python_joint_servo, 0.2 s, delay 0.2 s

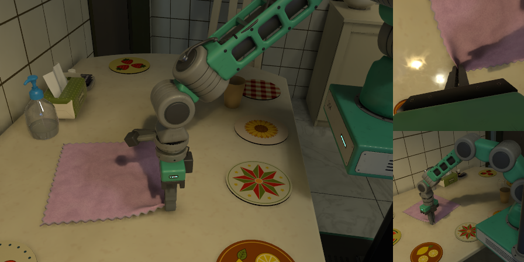R joints -25 40 28 68 0 44 9, 555 226 775, 1 0 -100, 27 -96 0, 5. Torso joints 542. Camera 455 791 1357, 7 -83 -55, -99 -12 5
arm.servo_j([-0.432, 0.693, 0.492, 1.186, 0.008, 0.767, 0.154])
arm.gripper.move(0.005)
torso.move(0.542)

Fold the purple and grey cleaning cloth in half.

arm.servo_j([-0.364, 0.605, 0.477, 1.233, -0.052, 0.832, 0.064])
arm.gripper.move(0.000)
